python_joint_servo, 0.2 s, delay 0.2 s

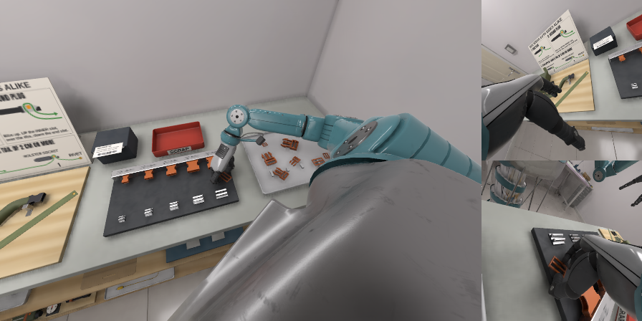R joints 24 57 -29 105 91 -75 -68, 377 -270 11, 1 0 -100, -3 100 0, 15, tips 17 26 106, 17 68 107, 6 44 74. L joints 52 36 -24 129 41 -115 44, 462 227 227, 0 0 -100, -100 0 0, 96, tips 15 12 123, 21 -106 124, 4 -106 125. Torso joints 329. Base. Head -49 52. Camera 110 -56 528, 41 -47 -78, -75 -66 0
right.servo_j([0.421, 0.986, -0.508, 1.825, 1.596, -1.314, -1.192])
right.gripper.move(0.015)
right.move_thumb(0.017, 0.026, 0.106)
right.move_index(0.017, 0.068, 0.107)
right.move_middle(0.006, 0.044, 0.074)
left.servo_j([0.905, 0.630, -0.419, 2.252, 0.714, -2.011, 0.765])
left.gripper.move(0.096)
left.move_thumb(0.015, 0.012, 0.123)
left.move_index(0.021, -0.106, 0.124)
left.move_middle(0.004, -0.106, 0.125)
torso.move(0.329)
base.move(0.000, 0.000, 0.000)
head.move(-0.850, 0.899)

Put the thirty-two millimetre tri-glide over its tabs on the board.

right.servo_j([0.417, 0.986, -0.510, 1.822, 1.592, -1.311, -1.196])
right.gripper.move(0.010)
right.move_thumb(0.018, 0.028, 0.106)
right.move_index(0.018, 0.062, 0.108)
left.servo_j([0.907, 0.629, -0.420, 2.251, 0.714, -2.012, 0.765])
